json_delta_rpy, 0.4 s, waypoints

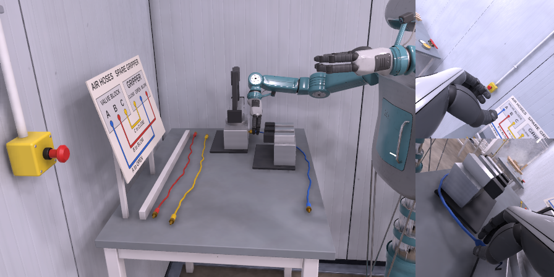R 521 -420 937, 5 0 -100, 15 99 0, 16, tips 16 31 124, 21 62 126, 4 62 125. L 464 297 1363, 79 -61 -6, -61 -79 4, 26, tips 15 -26 124, 21 -67 125, 4 -67 125. Base. Camera 735 1157 1520, 0 -93 -36, -100 2 -5

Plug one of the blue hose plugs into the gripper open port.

{"right": {"position": {"x": 1.2, "y": 0.6, "z": 0.5}, "rotation": {"roll": 0.0, "pitch": -0.1, "yaw": 0.0}, "grip": 0.23, "thumb": {"thumb_x": -0.9, "thumb_y": -2.2, "thumb_z": 0.5}, "index": {"index_x": 0.0, "index_y": 2.6, "index_z": -0.4}, "middle": {"middle_x": 0.0, "middle_y": 3.0, "middle_z": 0.0}}, "left": {"position": {"x": 0.2, "y": 0.4, "z": -0.2}, "thumb": {"thumb_x": 0.0, "thumb_y": -0.5, "thumb_z": -0.4}, "index": {"index_x": 0.0, "index_y": 0.3, "index_z": 0.1}, "middle": {"middle_x": 0.0, "middle_y": -0.2, "middle_z": 0.0}}}
